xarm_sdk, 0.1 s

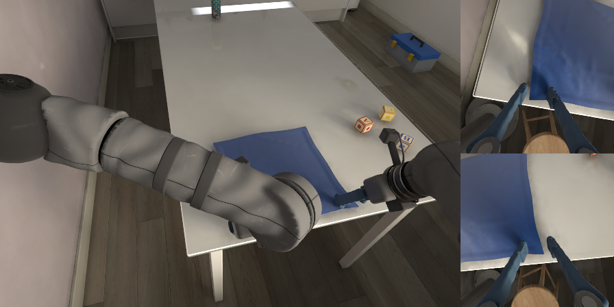R 686 -221 760, 28 26 -93, 63 -77 -2, 44. L 526 -24 760, 31 22 -93, 64 -77 2, 44. Camera 272 -82 1290, 60 25 -76, 41 -91 2
right.set_servo_cartesian([686.4, -220.6, 760.3, -178.6, -22.2, 38.8])
right.set_gripper_position(301)
left.set_servo_cartesian([525.8, -23.7, 760.0, 178.5, -22.3, 40.2])
left.set_gripper_position(300)

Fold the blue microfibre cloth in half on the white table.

right.set_servo_cartesian([682.3, -217.5, 757.3, -178.9, -22.0, 38.8])
right.set_gripper_position(226)
left.set_servo_cartesian([527.9, -26.7, 757.0, 178.8, -21.9, 40.0])
left.set_gripper_position(225)
